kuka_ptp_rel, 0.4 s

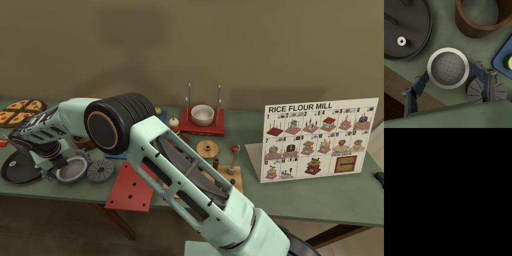R joints -54 60 25 62 -35 50 38, 333 644 21, 17 19 -97, 73 -68 0, 110. Torso joints 380. Base. Head 4 46. Camera 0 141 638, 69 5 -72, 7 -100 0

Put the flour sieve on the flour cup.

PTP_REL {A1 0.23, A2 -2.19, A3 0.65, A4 -0.64, A5 1.07, A6 2.72, A7 -1.05}
GRIP(99.0)
